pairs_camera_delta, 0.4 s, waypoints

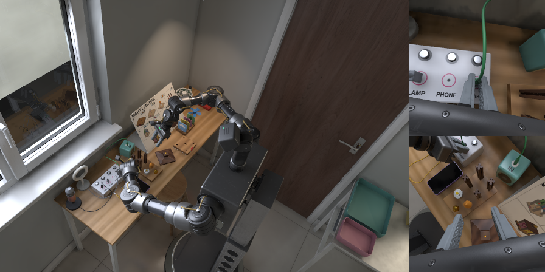R -293 33 1951, -50 71 50, -52 -71 48, 50. L -508 206 1951, -58 17 80, 64 -52 57, 9. Base. Camera 1744, 15 -64 -76

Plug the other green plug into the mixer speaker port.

R: position x=+1 y=+0 z=+0 rotation rx=+0.0 ry=+0.0 rz=+0.1 | L: position x=+1 y=-3 z=-3 rotation rx=+0.2 ry=+0.0 rz=+0.1 grip=-4 | base forward=+0 left=+0 turn_left=+0.0
